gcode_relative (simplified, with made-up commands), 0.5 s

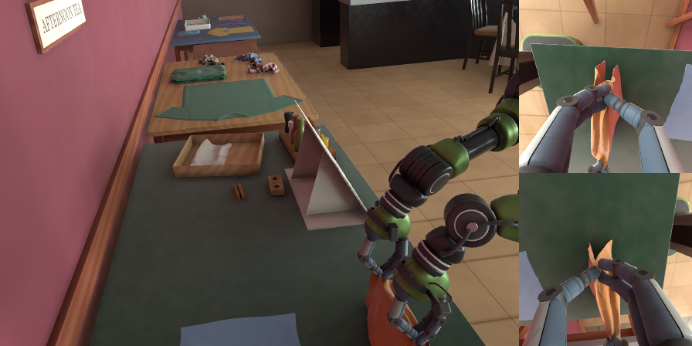R 439 -93 104, -1 0 -100, -100 6 1, 0, tips 0 -16 143, 12 -2 143, -12 -5 144. L 451 91 105, -1 0 -100, 100 -6 -1, 0, tips 0 6 143, 12 -2 146, -12 -5 143. Base. Camera 761 713 743, -8 -90 -42, -99 12 -7

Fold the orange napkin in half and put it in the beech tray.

T1 G91 G1 X0.4 Y-0.2 Z42.9
T2 G91 G1 X0.2 Y-0.4 Z42.8
